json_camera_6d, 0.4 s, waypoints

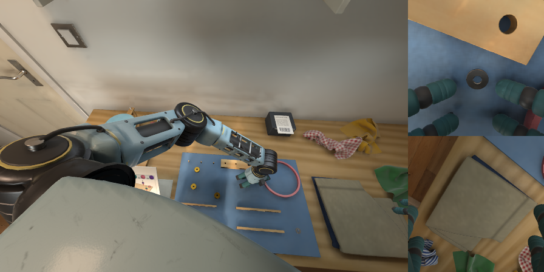R 541 226 362, 0 53 85, -52 -72 46, 112, tips 19 -66 131, 19 66 131, -19 66 131, -19 -66 131. L 211 206 706, 0 54 84, 96 -24 15, 31, tips 18 24 109, 19 -24 109, -19 -24 109, -19 23 109. Base. Head 29 57. Camera 710, 0 -54 -84
{"right": {"position": [0.541, 0.226, 0.362], "rotation": [-0.852, 0.443, -0.279, -0.523, -0.720, 0.456], "gripper": 0.112, "thumb": [0.019, -0.066, 0.131], "index": [0.019, 0.066, 0.131], "middle": [-0.019, 0.066, 0.131], "ring": [-0.019, -0.066, 0.131]}, "left": {"position": [0.211, 0.206, 0.706], "rotation": [-0.283, -0.808, 0.518, 0.959, -0.238, 0.153], "gripper": 0.031, "thumb": [0.018, 0.024, 0.109], "index": [0.019, -0.024, 0.109], "middle": [-0.019, -0.024, 0.109], "ring": [-0.019, 0.023, 0.109]}, "base": [0.000, 0.000, 0.000], "head": [0.500, 1.000]}

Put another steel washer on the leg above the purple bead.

{"right": {"position": [0.541, 0.225, 0.362], "rotation": [-0.852, 0.443, -0.279, -0.523, -0.720, 0.456], "gripper": 0.112, "thumb": [0.019, -0.066, 0.131], "index": [0.019, 0.066, 0.131], "middle": [-0.019, 0.066, 0.131], "ring": [-0.019, -0.066, 0.131]}, "left": {"position": [0.211, 0.206, 0.711], "rotation": [-0.282, -0.808, 0.517, 0.959, -0.238, 0.152], "gripper": 0.031, "thumb": [0.019, 0.023, 0.109], "index": [0.019, -0.024, 0.109], "middle": [-0.019, -0.024, 0.109], "ring": [-0.019, 0.023, 0.109]}, "base": [0.000, 0.000, 0.000], "head": [0.499, 0.998]}
